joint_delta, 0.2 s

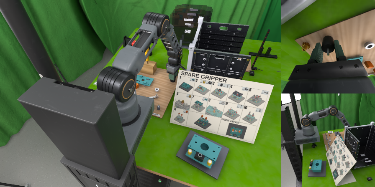R joints 12 64 82 0 34 92, 565 -105 55, 0 0 -100, -97 23 0, 35. Torso joints 592. Base. Camera -363 -300 851, 63 31 -71, 37 -93 -7

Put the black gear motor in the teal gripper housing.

R500448530500521500465 B500500500
